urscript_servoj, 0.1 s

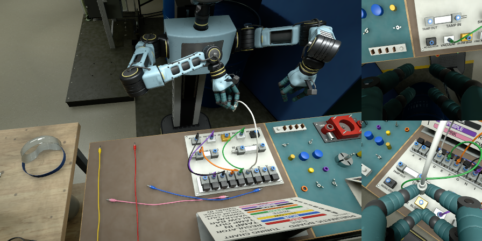R joints 98 22 -75 122 68 -86 158, 418 61 1109, 55 35 -76, 53 -85 0, 4, tips 19 -10 130, 19 11 131, -19 5 130, -19 -5 130. L joints 129 50 -101 87 -64 112 -58, 453 270 1180, -6 1 -100, -15 -99 0, 18, tips 19 17 131, 19 -17 131, -19 -16 131, -19 17 131. Torso joints 680. Base. Camera 929 -249 1786, -56 11 -82, 16 99 3
servoj([1.7071, 0.3837, -1.3123, 2.1250, 1.1867, -1.4951, 2.7530]) # right
rq_move(245) # right
set_thumb([0.019, -0.010, 0.130]) # right
set_index([0.019, 0.011, 0.131]) # right
set_middle([-0.019, 0.005, 0.130]) # right
set_ring([-0.019, -0.005, 0.130]) # right
servoj([2.2435, 0.8667, -1.7615, 1.5266, -1.1145, 1.9607, -1.0142]) # left
rq_move(214) # left
set_thumb([0.019, 0.017, 0.131]) # left
set_index([0.019, -0.017, 0.131]) # left
set_middle([-0.019, -0.016, 0.131]) # left
set_ring([-0.019, 0.017, 0.131]) # left
set_torso([0.680])
set_base([0.000, 0.000, 0.0000])

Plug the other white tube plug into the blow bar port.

servoj([1.6258, 0.3657, -1.4573, 2.1605, 0.9955, -1.4291, 2.8791]) # right
rq_move(255) # right
set_thumb([0.019, 0.013, 0.118]) # right
set_index([0.019, -0.026, 0.104]) # right
set_middle([-0.019, -0.026, 0.107]) # right
set_ring([-0.019, 0.026, 0.107]) # right
servoj([2.2435, 0.8657, -1.7615, 1.5257, -1.1150, 1.9605, -1.0143]) # left
set_middle([-0.019, -0.017, 0.131]) # left
